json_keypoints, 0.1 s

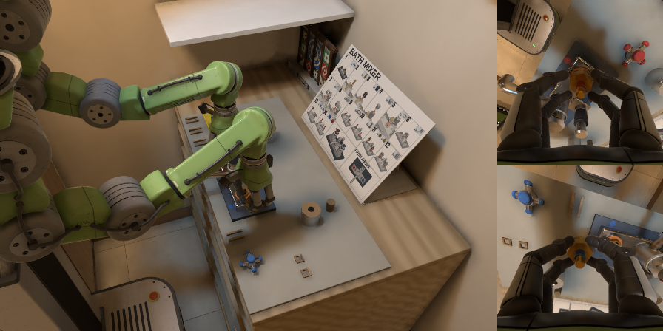R 494 -88 108, 1 0 -100, -28 96 0, 15, tips 19 -15 146, 18 15 146, -18 15 146, -18 -16 146. L 488 126 94, 0 0 -100, 82 58 0, 31, tips 21 22 145, 18 -25 146, -18 -20 145, -18 20 145. Base. Camera 279 -682 896, 22 66 -72, 95 -32 0
{"right": {"points": [493.3, -88.6, 228.4, 498.9, -105.1, 108.4, 489.3, -71.7, 108.4], "thumb": [18.8, -15.2, 145.7], "index": [18.4, 15.5, 146.0], "middle": [-18.4, 15.3, 145.7], "ring": [-18.4, -15.9, 145.6]}, "left": {"points": [487.9, 126.1, 214.4, 508.7, 141.1, 94.4, 466.9, 111.6, 94.4], "thumb": [20.9, 22.5, 145.5], "index": [18.4, -24.7, 146.1], "middle": [-18.4, -20.2, 145.3], "ring": [-18.4, 20.4, 144.9]}, "base": [0.0, 0.0, 0.000]}

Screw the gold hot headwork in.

{"right": {"points": [490.4, -47.9, 243.8, 496.0, -55.4, 123.8, 483.6, -39.0, 123.9], "thumb": [16.8, 10.9, 131.6], "index": [21.4, -24.5, 120.0], "middle": [-15.4, -22.7, 121.7], "ring": [-15.4, 23.1, 121.6]}, "left": {"points": [487.4, 128.0, 237.8, 510.0, 144.5, 117.8, 464.3, 111.9, 117.8], "thumb": [18.8, 25.9, 146.7], "index": [18.4, -25.7, 146.1], "middle": [-18.4, -25.2, 146.3], "ring": [-18.4, 28.7, 147.0]}, "base": [-0.1, 0.1, 0.000]}
